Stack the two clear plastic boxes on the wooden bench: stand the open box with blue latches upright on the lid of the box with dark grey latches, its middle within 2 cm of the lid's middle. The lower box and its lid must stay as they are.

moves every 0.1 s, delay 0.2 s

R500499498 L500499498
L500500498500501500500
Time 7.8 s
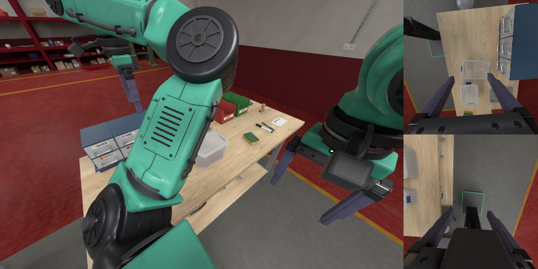C539 R545564281500600500560500420080e579521217 L447551351500600500440500580080e501509304

L500502499500502500500
L499505499501504500500
L499508499501507500496
L500512500500511500500
L500516501500514500497
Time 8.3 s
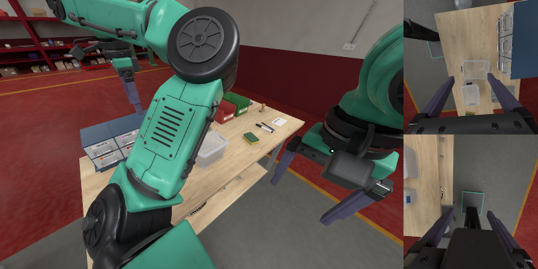C539 R545564281500600500560500420080e579521217 L447553351500600500445500584076e501509304

L499519501501515500500
L499521502501517500500
L499522502501518500500
L499522502501518500495
L500522502501518500500
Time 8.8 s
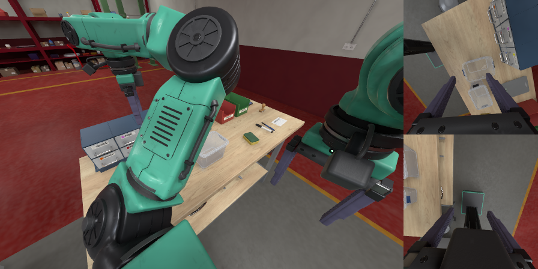C539 R545564281500600500560500420080e579521217 L446566353501600501477499597068e502509304

L500522502501518500497e496496498
L499522501501518500500
L499522501501517500500
L499522501502517500500
L500522501502518500495
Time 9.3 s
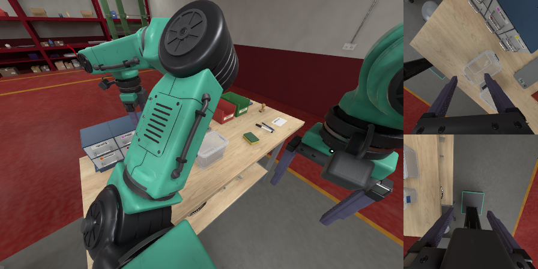C539 R545564281500600500560500420080e579521217 L446578355501600501508499600065e499507304

L500522502501518500500
L499522502501518500497
L499521503501518500500
L499522502501518500500
L499522502501518500500
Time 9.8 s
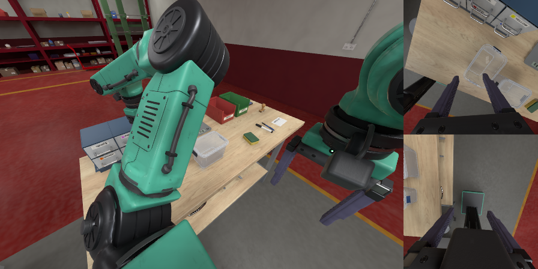C539 R545564281500600500560500420080e579521217 L446591357502600502542497591057e494507306

L500522502501518500495
L500521502501517500500
L500521501501517500500
L500520501502517500500
L499519501502516500496
